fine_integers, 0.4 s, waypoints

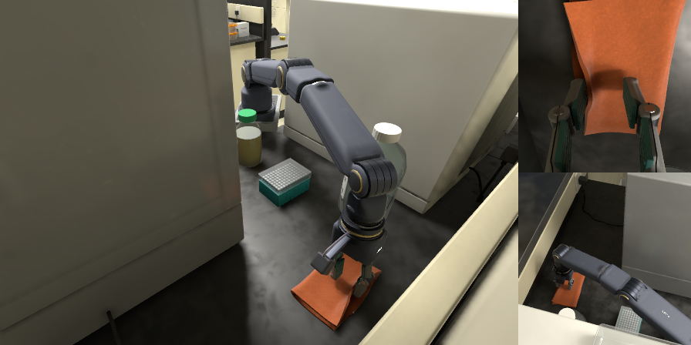R 688 249 38, 9 4 -100, -65 -75 -9, 37. Camera 971 121 499, -78 -11 -61, -12 99 -1
68773,24863,3783,-28760,10797,-1072,3694

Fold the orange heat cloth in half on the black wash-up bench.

68774,24862,3883,-28754,10802,-1095,6988
